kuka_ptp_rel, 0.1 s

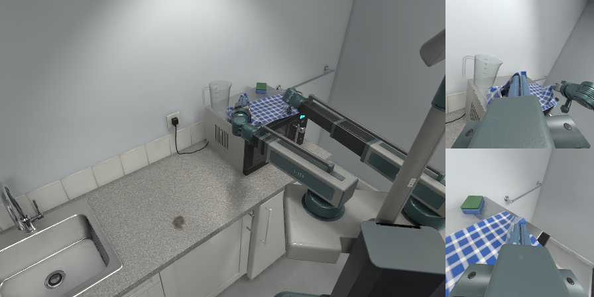R joints -37 147 184 -57 -51 68, 849 235 1290, 89 -15 -42, -16 -99 0, 2. L joints 48 18 22 90 -48 -65, 586 496 1391, 100 -1 0, -1 -91 42, 2. Torso joints 902. Camera -704 448 2107, 78 9 -62, 12 -99 0

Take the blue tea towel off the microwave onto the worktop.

R: PTP_REL {A1 -0.04, A2 0.0, A3 0.0, A4 -0.17, A5 0.06, A6 0.21}
R: GRIP(4.4)
L: GRIP(4.7)
